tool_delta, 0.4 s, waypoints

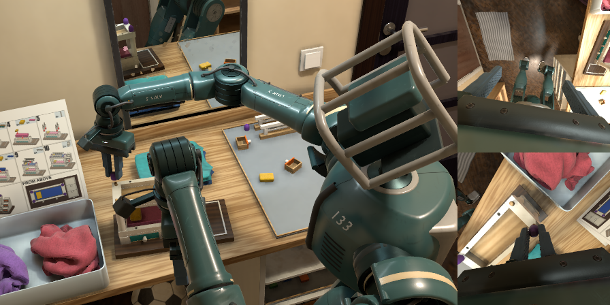R -308 990 1076, -5 99 -12, -94 0 33, 18. L -92 771 638, 0 100 0, -6 0 100, 110. Base. Camera 1205, -1 65 76, 100 1 0

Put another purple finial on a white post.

R497500514500500500491 L500500500 B500500500
